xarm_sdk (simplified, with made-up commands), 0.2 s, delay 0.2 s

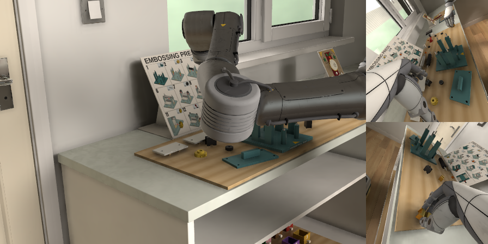R 499 -395 792, 0 0 -100, 50 86 0, 15, tips 16 36 134, 25 67 136, 7 67 135, -11 62 131. L 563 281 960, 0 0 -100, -50 87 0, 104, tips 9 10 133, 25 -112 135, 6 -113 135, -11 -113 131. Base. Camera -283 1229 1281, 69 -67 -29, -70 -71 -3
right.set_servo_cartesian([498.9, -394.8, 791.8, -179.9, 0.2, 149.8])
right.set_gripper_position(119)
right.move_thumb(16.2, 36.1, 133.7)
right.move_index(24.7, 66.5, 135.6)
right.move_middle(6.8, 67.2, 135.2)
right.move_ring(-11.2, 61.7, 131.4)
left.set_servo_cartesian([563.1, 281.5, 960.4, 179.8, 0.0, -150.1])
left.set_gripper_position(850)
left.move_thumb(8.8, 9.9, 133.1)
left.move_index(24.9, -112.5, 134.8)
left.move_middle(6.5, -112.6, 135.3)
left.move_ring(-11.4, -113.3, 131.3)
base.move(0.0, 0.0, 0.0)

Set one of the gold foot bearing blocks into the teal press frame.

right.set_servo_cartesian([499.8, -391.3, 807.7, -179.9, 0.2, 150.0])
right.set_gripper_position(2)
right.move_thumb(16.9, 48.5, 129.9)
right.move_index(23.7, 58.3, 133.0)
right.move_middle(6.6, 62.9, 133.4)
right.move_ring(-11.2, 62.2, 131.5)
